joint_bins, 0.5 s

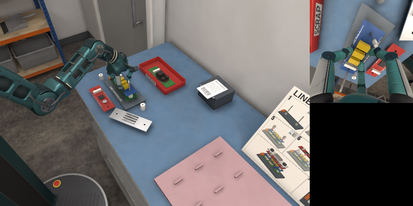R joints -53 19 91 -14 -67 -158, 389 376 73, 4 7 -100, -84 -53 -8, 41, tips 0 -33 154, 22 13 151, -24 14 152. Torso joints 782. Base. Camera 544 -406 790, 0 67 -74, 100 -1 -1

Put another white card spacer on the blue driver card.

128 131 141 130 113 124 98 128 127 128 133 131 129 124 130 128 128 128 128 128
